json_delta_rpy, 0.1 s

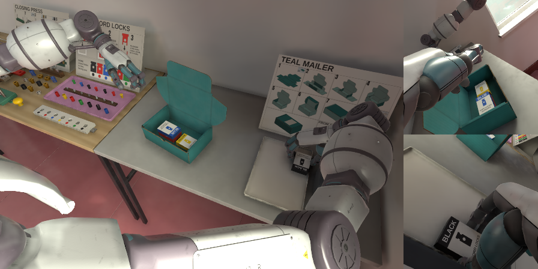R 725 -507 828, 1 -1 -100, 1 100 -1, 50, tips 21 22 153, 30 92 154, 5 93 154. L 656 162 998, -5 -26 -96, 18 95 -27, 0, tips 84 -118 98, 33 -101 130, 6 -105 137. Base. Camera 109 -414 1548, 59 30 -74, 42 -90 -3

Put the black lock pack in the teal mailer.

{"right": {"position": {"x": -0.9, "y": 3.1, "z": 22.1}, "grip": 0.29}}
